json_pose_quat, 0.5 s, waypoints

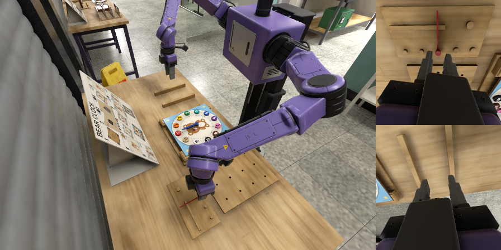R 459 -107 134, 0 0 -100, 17 -99 0, 40. L 525 511 50, 0 0 -100, -3 -100 0, 25. Base. Camera 636 738 646, -21 -65 -73, -95 32 -2
{"right": {"position": [0.459, -0.107, 0.134], "rotation": [0.000, 0.997, 0.083, 0.001], "gripper": 0.040}, "left": {"position": [0.525, 0.511, 0.050], "rotation": [0.001, 1.000, -0.016, 0.001], "gripper": 0.025}, "base": [0.000, 0.000, 0.000]}

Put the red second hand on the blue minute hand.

{"left": {"position": [0.525, 0.512, 0.028]}}
